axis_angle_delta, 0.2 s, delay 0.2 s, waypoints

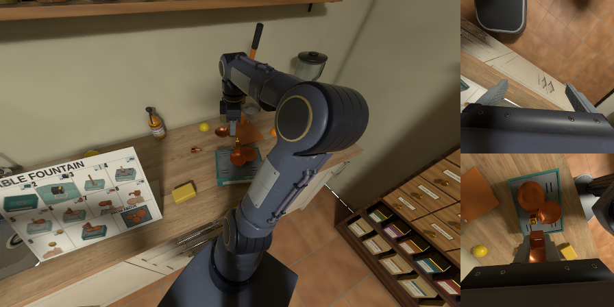R 291 -455 248, 1 0 -100, -60 80 0, 25. L 392 398 213, 0 0 -100, 0 100 0, 110. Base. Head -54 48. Camera 18 -64 639, 39 -54 -74, -81 -59 0

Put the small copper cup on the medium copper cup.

right position: -1.3 -1.8 -1.5; rotation: 0.00 0.01 1.00 5.0; gripper: 0.0
left position: 0.0 -0.1 0.0; rotation: 0.16 -0.99 0.02 0.1
base: 0.0 0.0 0.1
